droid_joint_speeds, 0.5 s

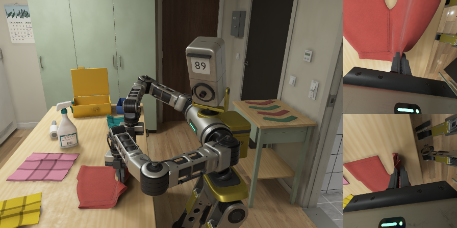R joints 112 40 -102 117 -73 84 -4, 368 -125 133, 0 0 -100, -98 19 0, 5. L joints 89 25 -84 98 89 -95 -34, 430 61 90, 0 0 -100, -95 30 0, 4. Torso joints 422. Base. Camera 415 982 746, -19 -91 -37, -98 20 1

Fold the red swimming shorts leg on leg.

[-0.04, -0.10, 0.04, -0.51, 0.06, 0.15, -0.40, 0.94, 0.04, -0.13, 0.02, -0.33, 0.00, -0.03, -0.03, 1.00, 0.000, 0.000, 0.000, 0.000]
